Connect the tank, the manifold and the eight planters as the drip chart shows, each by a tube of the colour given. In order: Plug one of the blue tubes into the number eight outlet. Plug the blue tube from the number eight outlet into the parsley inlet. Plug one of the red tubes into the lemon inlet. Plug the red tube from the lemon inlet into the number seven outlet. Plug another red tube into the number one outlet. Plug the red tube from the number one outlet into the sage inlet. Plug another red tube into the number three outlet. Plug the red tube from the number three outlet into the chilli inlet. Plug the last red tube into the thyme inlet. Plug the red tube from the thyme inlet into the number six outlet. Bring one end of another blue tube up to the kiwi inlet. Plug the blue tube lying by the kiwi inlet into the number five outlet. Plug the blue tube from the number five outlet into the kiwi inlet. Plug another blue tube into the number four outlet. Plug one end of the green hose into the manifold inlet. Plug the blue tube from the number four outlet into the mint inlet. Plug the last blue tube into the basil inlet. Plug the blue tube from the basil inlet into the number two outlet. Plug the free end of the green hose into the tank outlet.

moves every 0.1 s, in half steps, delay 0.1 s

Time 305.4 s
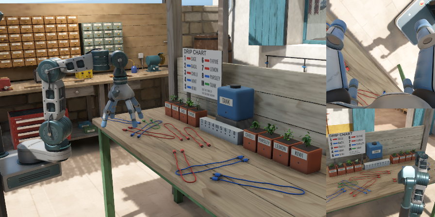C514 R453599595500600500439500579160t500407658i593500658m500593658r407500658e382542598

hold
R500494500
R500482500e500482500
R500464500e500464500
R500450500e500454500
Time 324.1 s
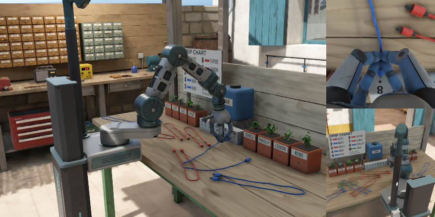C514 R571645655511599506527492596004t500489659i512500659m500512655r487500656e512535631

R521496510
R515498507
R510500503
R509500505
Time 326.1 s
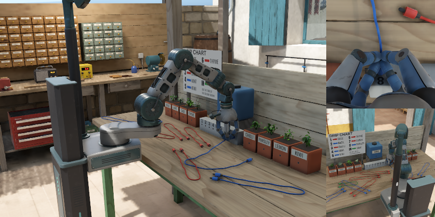C514 R579645659506600504526495596002t500489659i512500659m500510654r489500656e519540636

R502498502t500519489i474500483m500484490r519500488
R496498496t500523486i469500478m500479486r524500484
Rt500515490i477500485m500486491r517500489
Rt500500496i495500494m500501499r501500497
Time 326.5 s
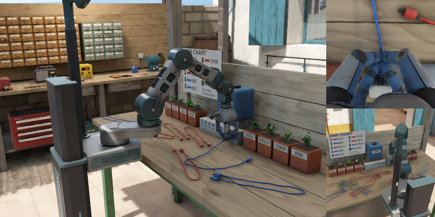C514 R579644659507600504526494596000t500490658i512500658m500509654r490500655e518539635

Rt500490499i507500499m500511504r491500502
Rt500489500i509500500m500512504r489500503
Rt500489501i510500500
Rt500496500i505500500r496500501
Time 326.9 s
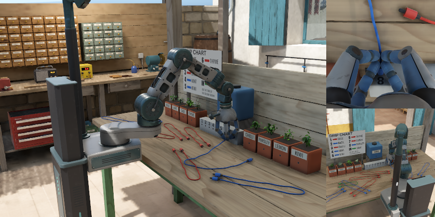C514 R579644659508600504526494596015t500482657i516500657m500516656r484500656e518539635

Ri501500500
R498496498t500502500
R491480493
R484460483
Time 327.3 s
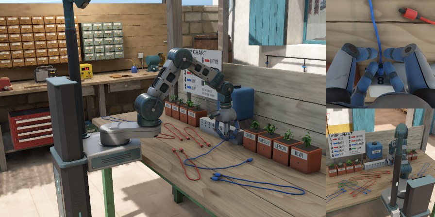C514 R579644659508600504526494596023t500478657i521500657m500521657r480500657e518539635

R476446458500498502500
R473444432
R487454405498496504500
R504464391497492506500
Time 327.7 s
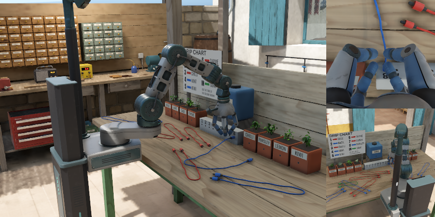C514 R574634650507600504525494597022t500479657i521500657m500521657r480500657e510533628

R522474389497492506500
R534482392497492506500
R545484399495492507500
R553486408496492504500
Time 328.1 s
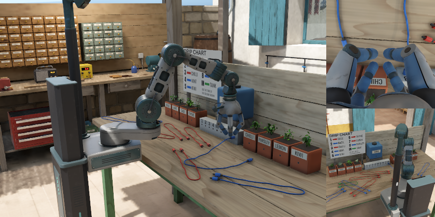C514 R578628627503600503520497598022t500479657i521500657m500521657r480500657e510533617

R557488424496494504500
R555492441496496502500
R547496461
R534500477
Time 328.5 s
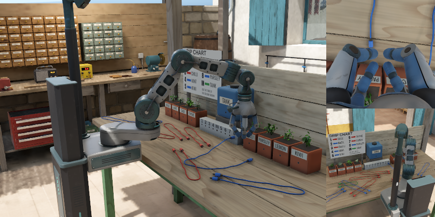C514 R589625610500600500515500599022t500479657i521500657m500521657r480500657e520540611

R519500488
hold
hold
hold
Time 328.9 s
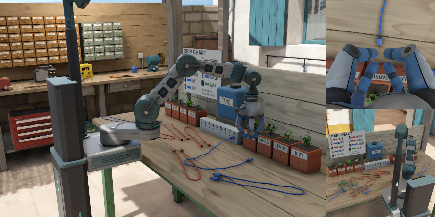C514 R594625607500600500515500599022t500479657i521500657m500521657r480500657e524543610

R500500500500498500500
R498504498
R489522491500502500500
R478546482500504500500
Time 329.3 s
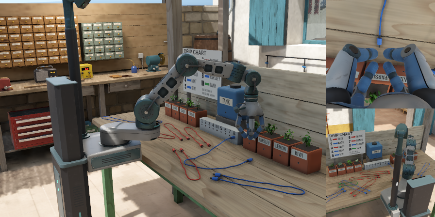C514 R594625607500600500514500599022t500479657i521500657m500521657r480500657e524543610

R472570477500506500500
R472582477500506500500
R478580484
R487568489
